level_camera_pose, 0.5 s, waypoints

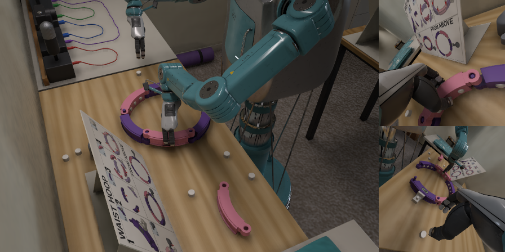R -192 770 1215, 0 100 1, 10 1 -100, 53, tips 15 13 125, 21 80 125, 4 81 126. L -65 855 808, 1 100 5, -5 -5 100, 27, tips 15 -21 124, 23 -63 125, 5 -63 125. Base. Camera 897, 0 70 71, 100 0 0
R452693554500600501510501400053t500500500i500500500m500500500 L484714452501600505495495600027t500500500i500500500m500500500 B500500500

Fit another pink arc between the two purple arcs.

R452693554500600501510501400052 L485715452502600505492495600013t503471491i497518493m500511495
